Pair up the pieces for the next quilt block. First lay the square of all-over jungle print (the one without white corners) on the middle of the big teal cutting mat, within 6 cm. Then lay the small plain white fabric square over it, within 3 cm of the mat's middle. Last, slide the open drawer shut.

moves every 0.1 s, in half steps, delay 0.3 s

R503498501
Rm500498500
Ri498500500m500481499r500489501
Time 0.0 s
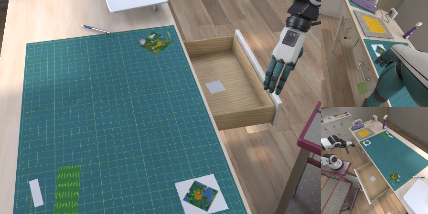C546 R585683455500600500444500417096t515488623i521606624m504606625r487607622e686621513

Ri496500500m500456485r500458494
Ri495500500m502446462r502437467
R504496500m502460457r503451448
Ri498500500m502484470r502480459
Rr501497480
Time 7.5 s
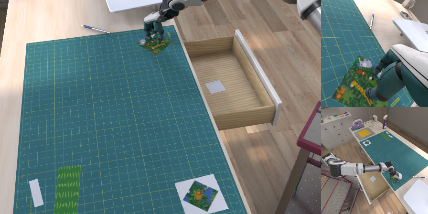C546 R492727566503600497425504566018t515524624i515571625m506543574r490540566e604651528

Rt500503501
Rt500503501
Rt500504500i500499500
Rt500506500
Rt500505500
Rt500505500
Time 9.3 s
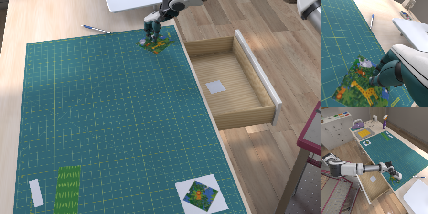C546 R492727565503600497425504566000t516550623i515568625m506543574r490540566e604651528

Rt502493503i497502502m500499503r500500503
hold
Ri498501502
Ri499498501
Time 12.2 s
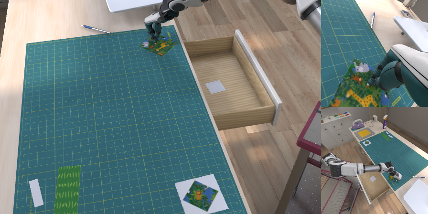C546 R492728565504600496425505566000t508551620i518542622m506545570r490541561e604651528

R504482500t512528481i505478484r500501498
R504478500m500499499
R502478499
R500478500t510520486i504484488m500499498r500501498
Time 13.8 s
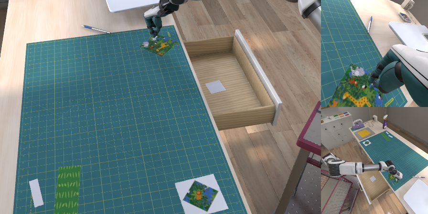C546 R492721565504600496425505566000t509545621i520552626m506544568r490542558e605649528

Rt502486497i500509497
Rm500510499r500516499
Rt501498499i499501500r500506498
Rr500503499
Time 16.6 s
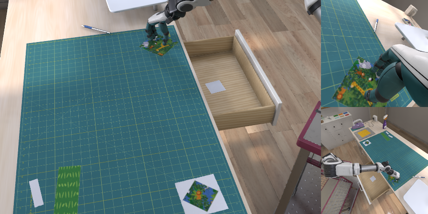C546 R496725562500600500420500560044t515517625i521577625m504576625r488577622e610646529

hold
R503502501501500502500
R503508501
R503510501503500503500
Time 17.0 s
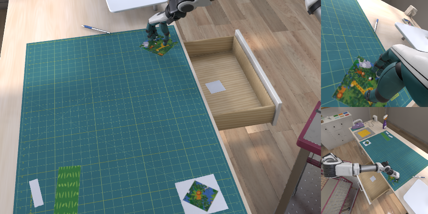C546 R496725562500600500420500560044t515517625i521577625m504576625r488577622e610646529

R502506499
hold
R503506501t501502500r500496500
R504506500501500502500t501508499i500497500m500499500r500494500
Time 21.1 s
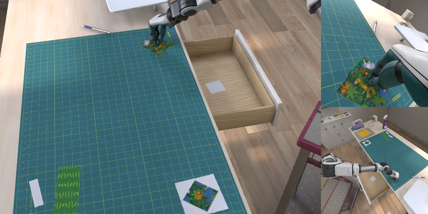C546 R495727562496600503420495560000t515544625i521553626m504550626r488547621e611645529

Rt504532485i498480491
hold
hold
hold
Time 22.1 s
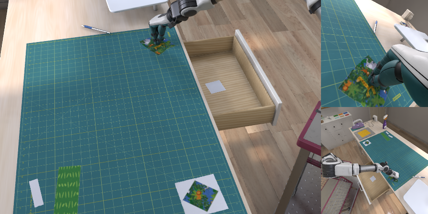C546 R496727562496600503420495560000t514547624i521552626m504547625r488547622e611645529

R503478501
R503476501
R503476501t501496500i500498499m500503500r500504500
R503480501
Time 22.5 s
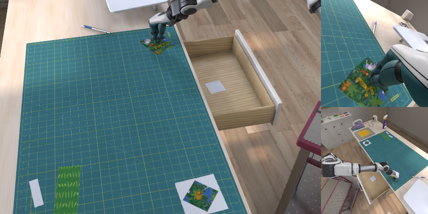C546 R496725562496600503420495560000t514547624i521552626m504547625r488547622e612644529

R503484503
R503488501t501511496i499491497m500498499
R504492500t502514495i499490496m500497498
Rt501506498i500495498m500499499
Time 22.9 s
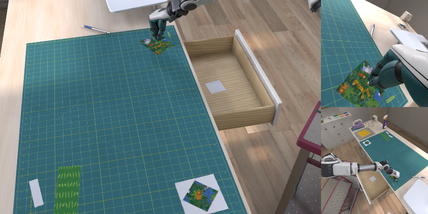C546 R496721562496600503420495560000t515544625i521553626m504549625r488550622e612643528

Rt501501499i500497499m501500500
Ri500497499m501500500
hold
Rt500504499i500496499m500499500
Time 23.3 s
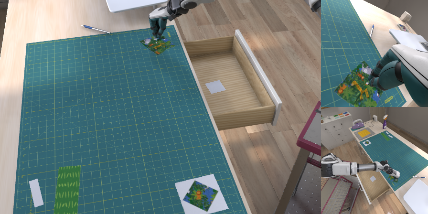C546 R496720562496600503420495560000t514544624i521552626m504550625r488551622e613643528

Rt500504499
R503496501500494500500
R503496503500488500500t500502499i499497499
R503498503500480500500t500500499i500499499m500501500r500501500
R505500502500472500500t500496500i500503500m500505500r500504500
R505502502499466498500t500492500i501509501m500508500r500507500
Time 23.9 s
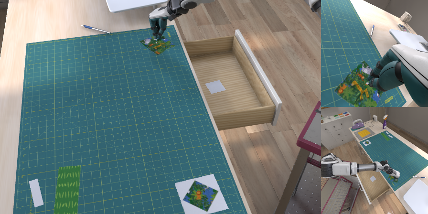C546 R496720562496600503419495558000t515543624i522552626m504550625r488551622e613643529

R503500503499464498500i500507500
R503502503500462500500t500494500i499505499m500506500r500506500
R503502503500464500500t500495500i499504499m500505500r500505500
R504502505498464501500
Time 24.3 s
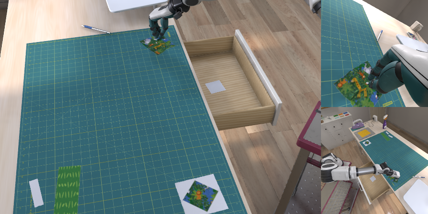C546 R496720563496600503409496542001t515539624i522555626m504554625r488555622e617649534

R503500501498462501500t501497500i500503500m500503500r500503500
R503502503500462500500r500502500
R503502501499462498500t500497500i500502500m500503500r500503500
R503504501499462498500
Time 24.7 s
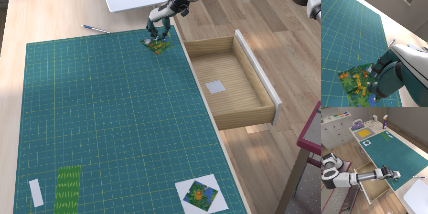C546 R496721563496600501401496516014t514532624i521562625m504561625r488561622e619661541

R503504501500462500500t500497500i500503500m500504500r500503500e473540502
R503502501500462500500e467526493
R502500499499464498500t500497500i500503500m500503500r500503500e461518487
R503502501501464497500e454522485
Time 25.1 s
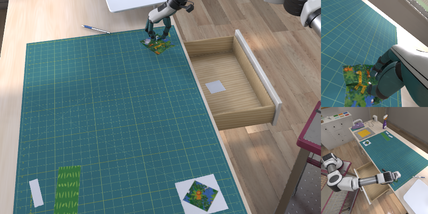C546 R496722563497600500401497488020t515529624i521564625m504564625r488565622e617672544

R501502502501464497500t500497500i500503500m500503500r500503500e451522482
R503502501500466500500e449522478
R502502499500470500500t500498500i500502500r500502500
R503500501499476498500
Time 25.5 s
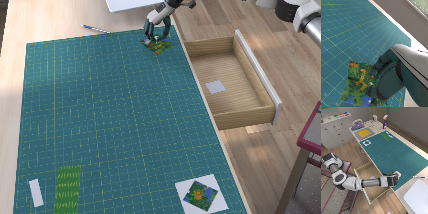C546 R496724563498600500408498461026t515526624i521567625m504568625r488568622e610677542

R502498499499482498500
hold
hold
hold
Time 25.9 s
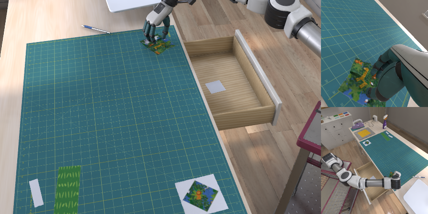C546 R496724564499600499419498441031t515524624i521570625m504570625r488570622e601681538

R503502501499500503500
R503508501
R504510500497500503500
R504506499
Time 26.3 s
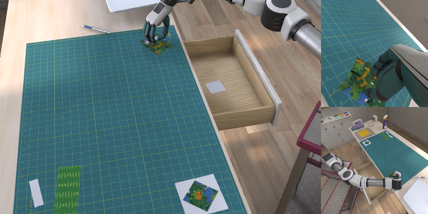C546 R496725563499600499421498438031t515524624i521570625m504570625r488570622e599681537

R504502500499500503500
Rt500496501i500503500m500503500r500503500
hold
Rt501493501i500505500m500505500r500505500
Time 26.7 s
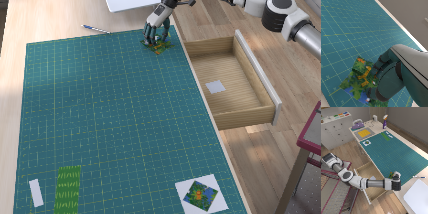C546 R496727563497600497421496438031t515524624i521570625m504570625r488571622e600683538

R504502500502500499500t501492500
Rt501489500i500504500m500504500r500504500
R505500502t501489500m500503500
R505500502499500498500t501490501
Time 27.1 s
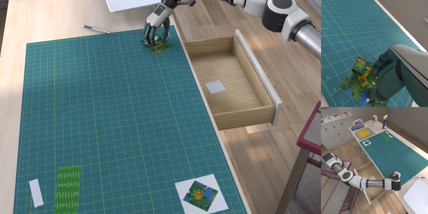C546 R496727563497600497422496438037t515522624i521574625m504574625r488575622e600683538

R504500500
hold
Rt500497500
Rt500499500i500499500r500497500
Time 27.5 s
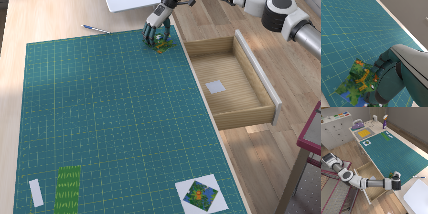C546 R496727563498600498422497438049t515513624i521577625m504578625r487578622e600683538

Rt500507500i499496500m500498500r500495500
R503502501503500497500t500513498i499493499m500497499r500495500
R502502499505500496500t501516498i500493499m500496499
R499502498503500497500t499499500i500505500m500502500r500505500
Rt499491501i500510501m500505501r500508500
R501500497i500511501
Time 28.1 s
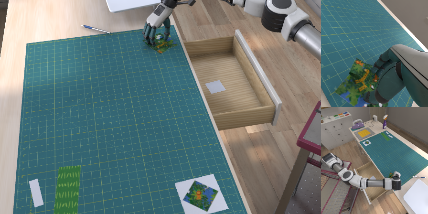C546 R496727564499600499422499438043t515517624i521573625m504576625r488573622e599682538

Rt500493501i500511501m500506501r500505500
R499502496t500496500i501510500m500506501
R499502496t500496500i501511500m500507501r500504500
R499502496m499506501
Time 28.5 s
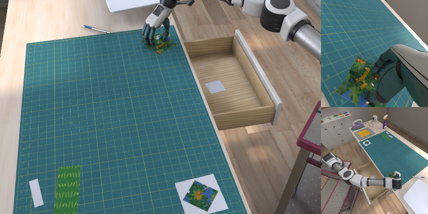C546 R496727563501600500422501438047t515515624i521577625m504578625r488580622e598682537

R501502497m499507501
R501502497i500501500
Ri500498500
Ri500495500m500505501
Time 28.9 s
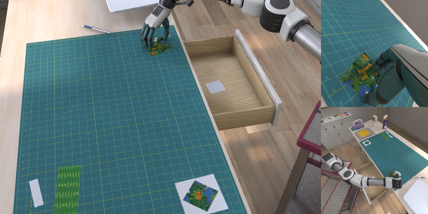C546 R495727563500600500422501438060t514511624i521588625m504582625r487584622e598682537

Rt501504500i500498500m500501500r500497500
Rt501510499i499496500m500497500r500496500
Rt501514499i499494500m500496500
Rt500506499i500496500r500497500
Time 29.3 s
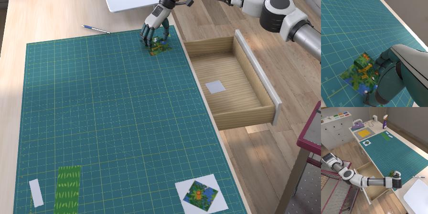C546 R495727563500600500422500438060t514510624i521587625m504584625r487584622e598682537

R504496500500500500500t500496500i500499500r500496500
R504492500t499495500i500499500m500497500r500495500
R504484500t500497501
R502478499i500499500
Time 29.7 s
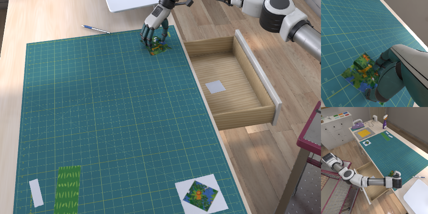C546 R495727562500600500422500438047t515521624i521584625m504581625r488580622e598682537

R502474499t500499500m500500501r500501500
R502474499t500498500i500497500r500503500
R503476501i500496500m500501500r500504500
R503480501t500501500i500495500m500498500r500501500
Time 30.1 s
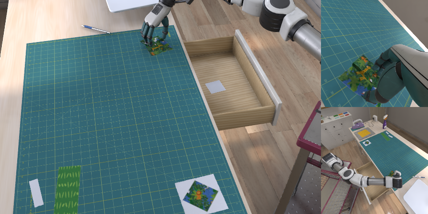C546 R495724562500600500422500438049t515517624i521584625m504578625r488576622e597681536

R504484499t500502500i500499500r500499500
R504490499t501511499i500496500m500496499
Rt500504500i500498500m500499500
Rt500498500
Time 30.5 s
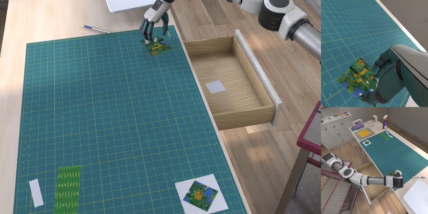C546 R495720563500600500422500438048t515516624i521579625m504578625r487579622e596679535

R504496499m500501500
hold
hold
Rt500496501i500504501m500496498r500499499
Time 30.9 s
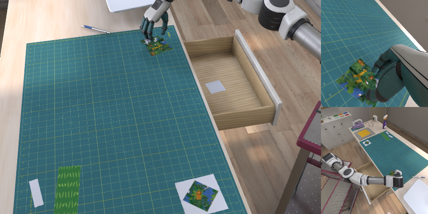C546 R495720563500600500422500438042t515519624i521577625m504576625r488578622e596679535

Rt500488502i498514502m501480488r500486494
Rt500479500i496519500m502473472r501467475
Rt500477498i495522497m502474459r502466457
Rt500483497m502488465r500481457
Ri498508498m501497481r501495475
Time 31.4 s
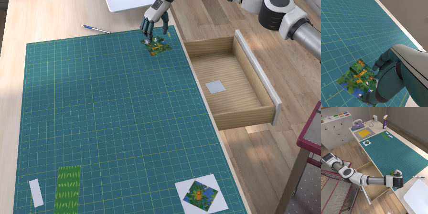C546 R495720562500600500422500438051t515509626i520587627m504562617r488567617e596679535

Rm500500492r501499490
Rr501500494
hold
Rr500501498
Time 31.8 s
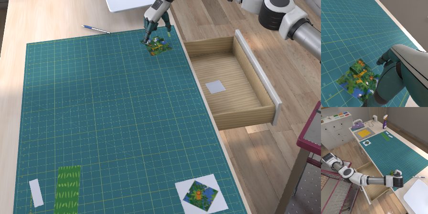C546 R495720562500600500422500438071t515489623i515606624m506544576r490540571e596679535

hold
Rt500510502i500495502
R504498500500502500500t500518502i500489502
Rt500516501i500489501
R503498503501504502500t500511500i500488500
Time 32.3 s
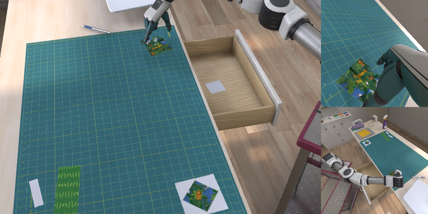C546 R495720562500600500422500438071t515488623i515606624m506544574r490540566e596679535

R501498504t500511500i500489500
R501498504498504501500t500514500i500488500
R501498504498506501500t500513500i500489500
R504498505500506500500t500510500i500489500
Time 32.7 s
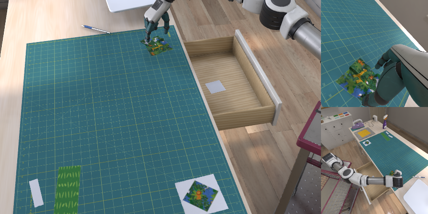C546 R495720563500600501420500440045t515507625i515590625m506544574r490540566e597679535

R504498505500506500500t500508500i500488500
R501500504500506500500t500504500i500491500
R502500506500506500500t501509498i501489498m500500499r500500499
R502500506500506500500t500503500i500495500m500500501r500500499
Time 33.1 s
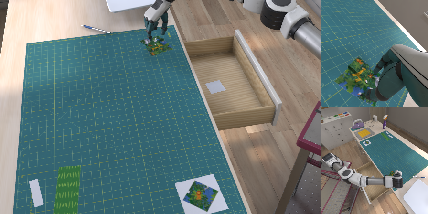C546 R495720564500600500418500442022t515522625i515575626m506544574r490540566e598679536

R503498503500506500500t501512497i501487497m500500499r500500499
R503500503t499499501i499501501m500500501r500500501
R501500504501504502500r500500501
R501500504501506502500
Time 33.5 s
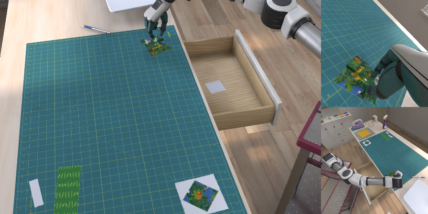C546 R494721565500600500416500446010t515529624i516565625m506544574r490540565e599679536

R504498505500506500500t500498500i500502500
R503498507500506500500
R502500506500506500500
R502500506500506500500
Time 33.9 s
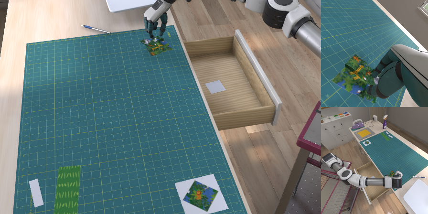C546 R494721565500600500414500449011t515529625i515565626m506544575r490540566e600678537

R504500505500506500500e499494498
R503500503
R503498503501504502500
R501498504500504500500
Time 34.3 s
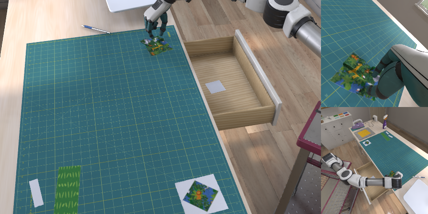C546 R494722567500600500412500453011t515528624i515565625m506544575r490540566e600678537

R503498503500504500500
hold
hold
hold
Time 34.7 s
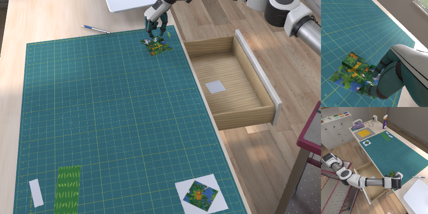C546 R494723567500600500410500456011t515528624i515565625m506544575r490540566e601677538

R501500502499500503500
R501506502498500505500
R503510501
R503508501
R502506499
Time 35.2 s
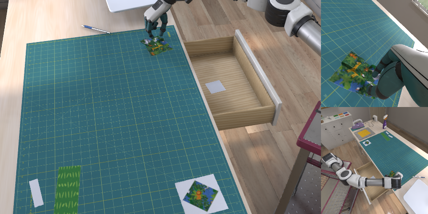C546 R494723567500600500410500456011t515528624i515565625m506544575r490540566e602677538

R504504499
R504502500
R503500501
hold
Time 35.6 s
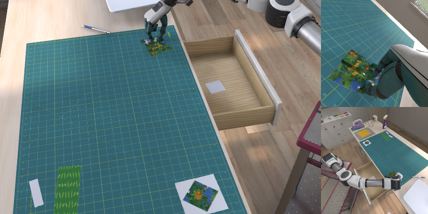C546 R494726568498600499410498456011t515528624i515565625m506544575r490540566e602679539

hold
Rt500501500
Rt501507499i501494499m500500499r500500499
Rt500501500i500499500r500500499
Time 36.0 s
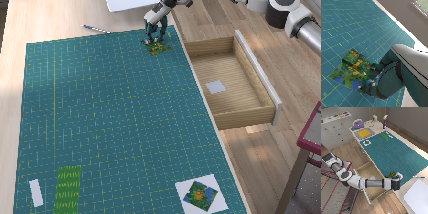C546 R494726568498600499410498456011t515528624i515565625m506544575r490540566e602680539

Rt501509498i501492498m500500498r500500499
Rt499500501i499499501m500500501r500500501
Rt500507498i500493498m500500499r500500499
Rt499497501i499502501m500500501r500500501
hold
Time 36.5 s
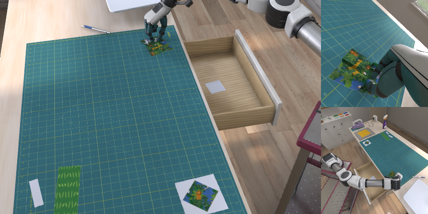C546 R494726568498600499410498456002t516535623i516560624m506544573r490540565e602679539

Rt500496501r500500501
hold
hold
Rt500505500i501495500
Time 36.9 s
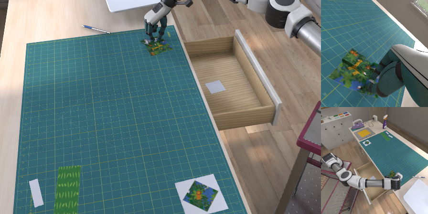C546 R494726568498600499410498456004t515533624i515561625m506544574r490540566e602679539

hold
Rt500505500i501494500
Rt500504500i500495500
Rt500504500i500495500
Rt500504500i501494499
Rt500504500i501494498
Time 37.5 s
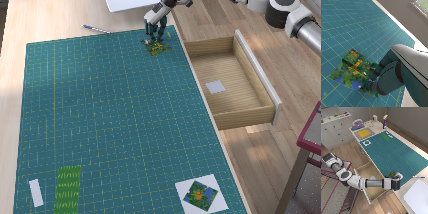C546 R494726568498600499410498456000t515537624i516556626m506544574r490540566e602679539

Rt500506500
hold
Rt500507499
hold
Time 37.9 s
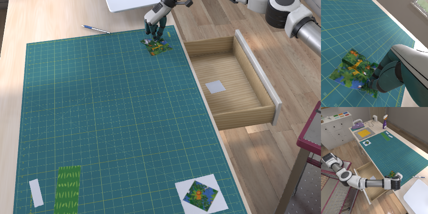C546 R494726568498600499410498456000t515540625i517551626m506544574r490540566e602679539

hold
Ri501495499
Rt501510498r500500499
Rt501513496i501491497m500500497r500500497
